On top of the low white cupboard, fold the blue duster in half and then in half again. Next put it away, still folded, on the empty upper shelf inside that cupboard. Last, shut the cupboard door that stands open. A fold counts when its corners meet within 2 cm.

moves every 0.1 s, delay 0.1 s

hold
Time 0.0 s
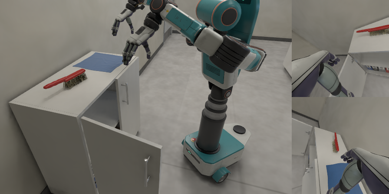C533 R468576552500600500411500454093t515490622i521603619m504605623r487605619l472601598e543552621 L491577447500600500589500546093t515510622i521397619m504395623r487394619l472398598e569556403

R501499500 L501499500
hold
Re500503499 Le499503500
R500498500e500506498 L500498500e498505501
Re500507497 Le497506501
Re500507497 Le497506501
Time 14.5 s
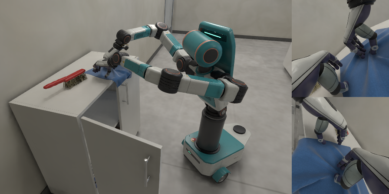C533 R442633549500600500407500463020t515529621i521564623m504564622r488559620l473561608e528588612 L433630524466591522577541451047t515483622i521421623m504421623r488421620l472419607e528604446

Lt500504500
hold
Lt500504501
hold
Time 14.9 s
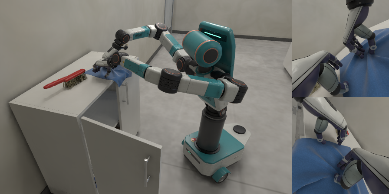C533 R441633550500600500408500461020t515529621i521564623m504564622r488559620l473561608e527589612 L433630524466591522577541451047t515484622i521421623m504421623r488421620l472419607e528604447

hold
hold
Lt500505501
hold
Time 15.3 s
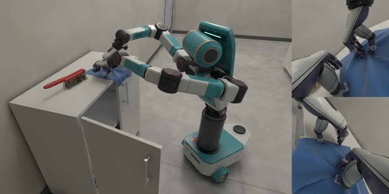C533 R442633550500600500408500461020t515529621i521564623m504564622r488559620l473561608e527589612 L433630524466591522577541451047t515484622i521421623m504421623r488421620l472419607e528604447

hold
hold
hold
R499493500
R500483501
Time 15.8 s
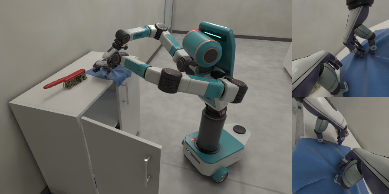C533 R442633550500600500408500461020t515529621i521564623m504564622r488559620l473561608e527589612 L433630524466591522577541451047t515484622i521421623m504421623r488421620l472419607e528604447

R504479507500503500500t500499501i500503500m500503501r500508500l500508500
R509481514500507500500t500496500i500506500m500506500r500510500l500511500 Lt500505500
R514489523500511500500t500492500i500510500m500509500r500514500l500513500
R518496529500515500500t500490500i500512500m500510500r500512500l500511499e526499512
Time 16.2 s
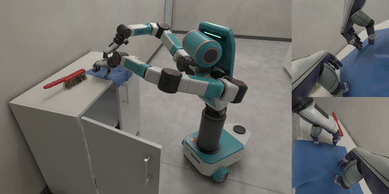C533 R444625554500600500405500468027t515527622i521568623m504568623r488567620l473570608e530587613 L433630524466591522577540451048t515484622i521421623m504421623r488421620l472419607e528604447

R519500532500516500500t500491500m500509500r500510500l500509499e530496511
R520500532501516500500
R520501533501517499500t500497500 Lt501504501
R519501531500516499500
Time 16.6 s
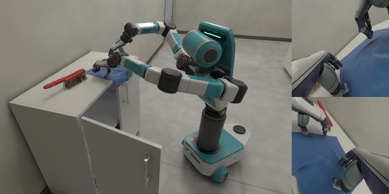C533 R453625568499600500400499492047t515517622i521578623m504579623r488579620l473580607e543587618 L433630525466591522577540451048t515484622i521421623m504421623r488421620l472419607e528604447

R515500526500513500500 Lt501503500
R511500519501510500500
R506500510 Lt501503500
R502500503 Lt501502500
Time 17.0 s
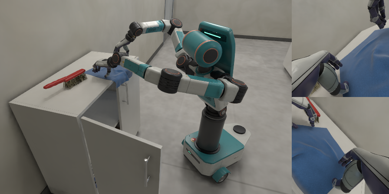C533 R459625578499600500400499510047t515516622i521579623m504579623r488579620l473581607e554584619 L433630524466591522577540451048t515484621i521421623m504421623r488421620l472419607e528604447

hold
Lt501501500
Lt501501500
Lt501500500
hold
Lt501500500
hold
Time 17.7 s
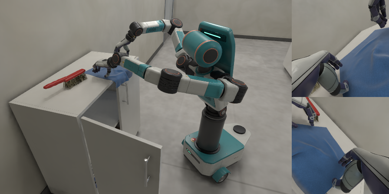C533 R459625578500600500400500510047t515516622i521579623m504579623r488579620l473581607e555583619 L433631525466591522577540451045t516482620i521421623m504421623r488421620l472419607e528604447

hold
R500500500 Lt500501500
hold
R500502499500503500500
R501505498500506500500 Lt499501500
R501507497500509500500
R501510496500512500500
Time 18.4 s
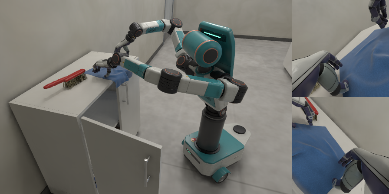C533 R459626578500600500401500514048t515516622i521579623m504579623r488579620l473581607e554582618 L433631525466591522577540451045t516481620i521421623m504421623r488421620l472419607e528604447

R501511496500511500500
R501511497500507500500
R501509499500504500500 L500497500t499500500
R501509499 L501493500
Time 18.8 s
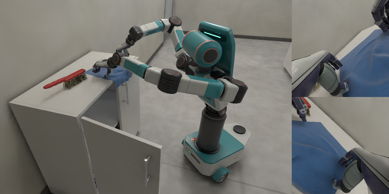C533 R459631576500600500404500529048t515516622i521579623m504579623r488579620l473581607e552579616 L433631525466591522577540451045t516481620i521421623m504421623r488421620l472419607e528604447

R501506500 L504492502t499501501
L507496503t500502502
R500503500 L506502502t500503502
L504506501
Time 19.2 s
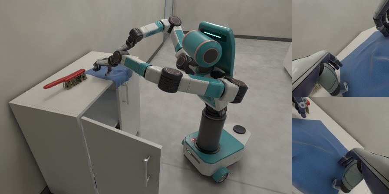C533 R459633576500600500405500530047t515517622i521579623m504579623r488579620l473581607e552579616 L434629525466591522577541451046t515482621i521421623m504421623r488421620l472419607e529603447

Rt500499501 L502506500499500499500
R501503499500498500500 L502504498497500497500
R501503498500496500500 L504503496496500494500e501494504
R501503496500495500500t501498501 L506503494494500491500
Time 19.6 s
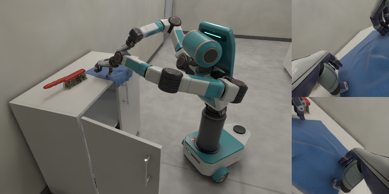C533 R459633576500600500404500529047t515517622i521579623m504579623r488579620l473581607e552580616 L436630525468592520578538450045t515481621i521421623m504421623r488421620l472419607e529603446

R502503496500494500500 L508504492493499489500t499505501
R502503496500494500500 L509504492493499488500t499506501
R502503495500494500500t502496501 L509504492493500488500t499508501
R502503495500494500500 L509504493493500489500
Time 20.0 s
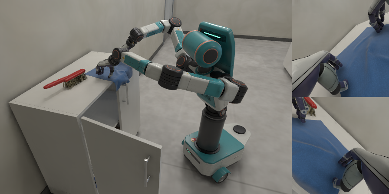C533 R460633574500600500402500522046t514518622i521579623m504579623r488579620l473581607e552581617 L439632521483598511583521448044t515480621i521421623m504421623r488421620l472419607e529600449

R502503496500494500500t502495500 L508504493494500491500t499508501
R501503497500496500500 L506504494495500493500t500508501
R501503498500497500500t502495500 L504504496496499494500
Rt502496501 L502503498
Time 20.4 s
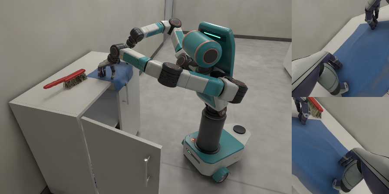C533 R460633573500600500401500514048t515516622i521579623m504579623r488579620l473581607e552583618 L443633518496600502585504447047t515484622i521421623m504421623r488421620l472419607e529599454

R501503499500499500500 L501502499499500499500
Lt500501500i500501500r500501500l500501500
Lt500490499i500505500m500503500r500504500l500504501
R500503500 Lt501481496i500509499m500505499r500506500l500505501
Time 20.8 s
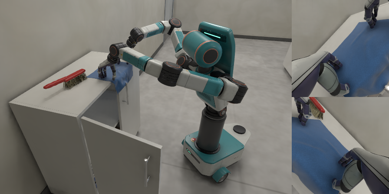C533 R461633572500600500401500512048t515516622i521579623m504579623r488579620l473581607e552583618 L444633517500600500585500447052t515489622i521421623m504421623r488421620l472419607e529599455

Re502497499 Lt501479496i500510499m500506499l500505501
R500503501m500501501 Lt501486497i500506499m500505499r500505500l500505501
Lt499511502i500491500m500495501r500495500l500495499
Rt502498501 Li500488501m500493502
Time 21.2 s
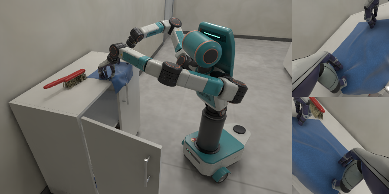C533 R461633572500600500401500512049t515515622i521579623m504579623r488579620l473581607e553582618 L444633517500600500585500447025t516469619i521431622m504427622r488427620l472425608e529599456

R501503500 Li500488501m500492502
Rm499502500 L500501499t500507501i500496500m500494501
Rt501498500 Lt500505501i500501500
Rt500498500
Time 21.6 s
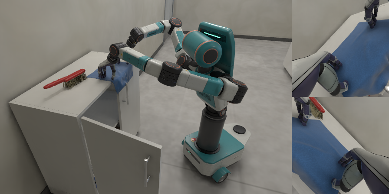C533 R461633572500600500401500512048t516516622i521579623m504579623r488579620l473581607e553582618 L444633517499600500585501447048t515482621i521418623m504421623r488421620l472419607e529599456

Lt500505501i500502500
L500502500m499498500
hold
Rm501501500 Lm499499500
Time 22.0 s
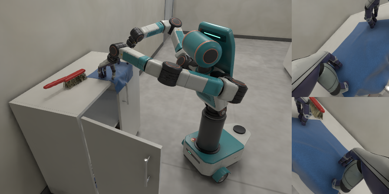C533 R461633572500600500401500512049t516516622i521579623m503580623r488579620l473581607e553582618 L444633517500600500585500447048t515484622i521421623m504419623r488421620l472419607e529599456

hold
Rm501500500
Lm500499500
Rt499499501 L499501500501500501500m501500500
L500500499502500504500
L500499499504500507500t501501500
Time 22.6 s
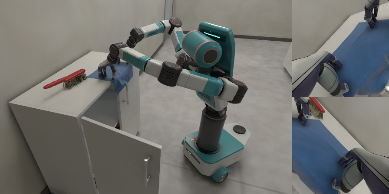C533 R461633572500600500401500512049t516516622i521579623m504580623r488579620l473581607e553582618 L444633517499600500585501447050t515486622i521421623m504420623r488421620l472419607e529599455

R500503500t499499500 L500498499505500508500t501499500m500501500
L501499499505500507500t500498500
Lt500497500
Lt500496500
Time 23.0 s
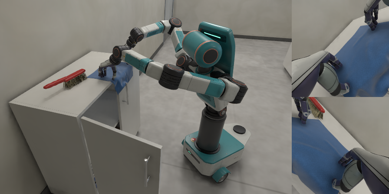C533 R461633572500600500401500512049t515516622i521579623m504580623r488579620l473581607e553582618 L444632517489599506584513448052t516488622i521421623m504420623r488421620l472419607e530599446

Rm499499500 L499501501
Lt500495499
L500501500i500503500m500503500r500503500l500503501
L501502499t500493500i500504500m500504500l500504501
L501502499499500499500t500491499m500502500r500505500l501505501
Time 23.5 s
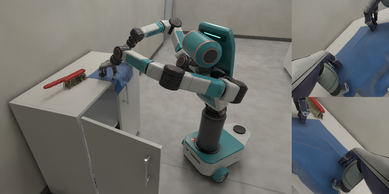C533 R461633572500600500401500512048t515516622i521579623m504579623r488579620l473581607e553582618 L445632517488599507584514448048t515485622i521423623m504422623r488422620l472420607e530599445

L499503500497500495500t500499500i500501500r500501500l501501500
L498503501496500492500t499498500m500501500
L498503501496500493500t499493499i500505500m500502500r500501500l500501500
Rt501501500 L499503502496500495500t501479496i500512499m500506499r500505500l500505500
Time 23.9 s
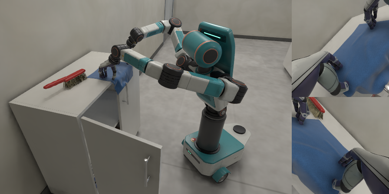C533 R461633572500600500401500512048t515515622i521579623m504579623r488579620l473581607e553582618 L445633517497600503585504447043t515483622i521425623m504424623r488424620l473423607e529599450

Rm501501500 Lt500498500i500499500m500501500r500500499l500499500
R500503500 L499502501t500501500i500495500m500499500r500498500
R499503499 L499501498t499508502m500497501r500497500l500497500
Lt499505501i500497500m500497501
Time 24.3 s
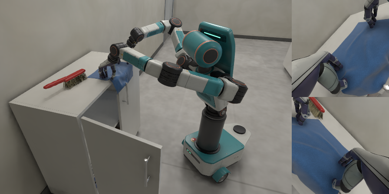C533 R461633572500600500401500512048t515516622i521579623m504579623r488579620l473581607e553582618 L445633517500600500585500447035t515477621i521426623m504426622r488425619l473423607e529599455

Rt500501500 Lt500504501
L500502500t499504501
R501503501 L500502501
Lt499504501m499498500
Rt501501500
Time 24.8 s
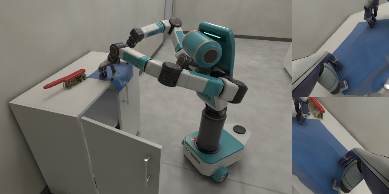C533 R461633572500600500401500512049t514515622i521579623m504579623r488579620l473581607e553582618 L445633517500600500585500447039t515479622i521425623m504425623r488425620l473423607e529599455

R500503500m499500500
Lt500504501
Rt501502500 Lt500507500i500497500m500497500r500497500l500497500
Lt500508500
Rt502502500 L498502500t500508500m501499500
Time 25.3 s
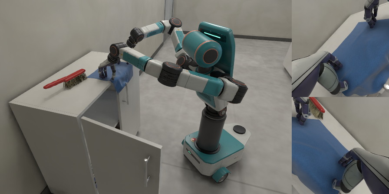C533 R461633572500600500401500512048t514516622i521579623m504579623r488579620l473581607e553582618 L445633517500600500585500447044t515483622i521423623m503423623r488423620l473421607e529599455

L496502501501500501500
L496500501502500502500t501493499i500504500m500501500r500503500l500503501e500498499
L498496500502500502500t501483498i500509500m500503500r500506500l500506501
L500493500501500502500t502473494i499513498m500505499
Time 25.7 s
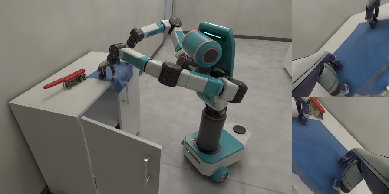C533 R461633572500600500401500512048t515516622i521579623m504579623r488579620l473581607e553582618 L443633517498600501585502447046t515486622i521424623m504424622r488423620l473422607e529599455

L503495500500500500500t500502501i500496500m500498501r500501500l500499500
Rt501502501 L505499499499500499500m500496501r500495500l500495499
Rm501500501 L503505499499500498500t499514503
L500507500499500498500r500496500
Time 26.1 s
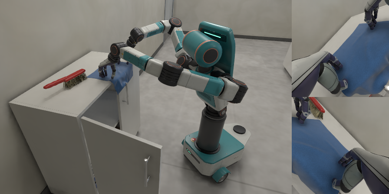C533 R461633572500600500401500512048t515516622i521579623m504579623r488579620l473581607e553582618 L445632517498600501585502447041t515480622i521424623m504423623r488424620l472422607e530598453

L500505501
hold
Rt501501500 Lm500499500
Rm500500499
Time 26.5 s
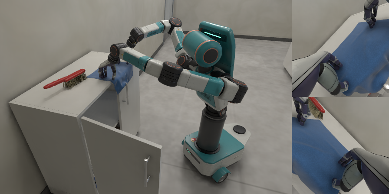C533 R461633572500600500401500512047t515517622i521579623m504579623r488579620l473581607e553582618 L445633517499600500585501447045t515483622i521422623m504422623r488422620l472420607e529598454

Lt502489500i500507500m500509500r500510500l499508501
Lt502481501i501507501m499507502r498508501l499514501
Lt502480500i501508500m499507501r498508501
Lt502480499i500511499m500508500r499508500l499509500
Rt501500500 Li499515497m501510498r501510499l500507500
